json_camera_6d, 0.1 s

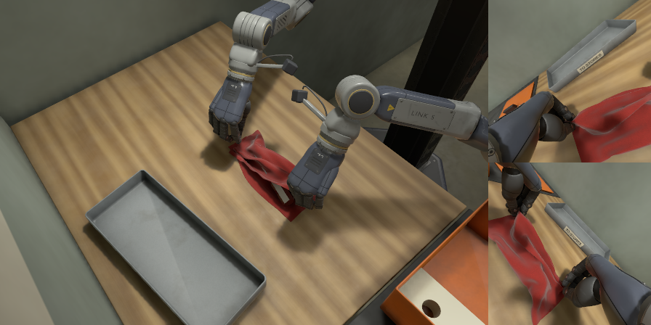R -16 -63 910, 4 60 80, -48 71 -52, 0, tips 14 41 124, 22 54 126, 3 53 126, -13 54 122, -28 56 110. L 120 69 804, 5 58 81, 67 -62 41, 0, tips 14 -46 124, 23 -52 126, 3 -43 123, -12 -47 122, -27 -49 109. Base. Camera 1574, -5 -58 -81
{"right": {"position": [-0.016, -0.063, 0.910], "rotation": [0.878, 0.360, -0.315, -0.477, 0.712, -0.515], "gripper": 0.000, "thumb": [0.014, 0.041, 0.124], "index": [0.022, 0.054, 0.126], "middle": [0.003, 0.053, 0.126], "ring": [-0.013, 0.054, 0.122], "little": [-0.028, 0.056, 0.110]}, "left": {"position": [0.120, 0.069, 0.804], "rotation": [-0.744, -0.520, 0.419, 0.666, -0.624, 0.410], "gripper": 0.000, "thumb": [0.014, -0.046, 0.124], "index": [0.023, -0.052, 0.126], "middle": [0.003, -0.043, 0.123], "ring": [-0.012, -0.047, 0.122], "little": [-0.027, -0.049, 0.109]}, "base": [0.000, 0.000, 0.000]}

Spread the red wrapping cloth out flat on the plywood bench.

{"right": {"position": [-0.018, -0.068, 0.909], "rotation": [0.883, 0.353, -0.311, -0.469, 0.716, -0.517], "gripper": 0.042, "thumb": [0.014, 0.016, 0.124], "index": [0.022, 0.075, 0.127], "middle": [0.003, 0.076, 0.127], "ring": [-0.012, 0.075, 0.122], "little": [-0.027, 0.075, 0.110]}, "left": {"position": [0.127, 0.058, 0.793], "rotation": [-0.714, -0.547, 0.437, 0.698, -0.600, 0.390], "gripper": 0.000, "thumb": [0.019, -0.076, 0.106], "index": [0.018, -0.029, 0.116], "middle": [0.005, -0.038, 0.120], "ring": [-0.013, -0.047, 0.122], "little": [-0.028, -0.049, 0.109]}, "base": [0.000, 0.000, 0.000]}
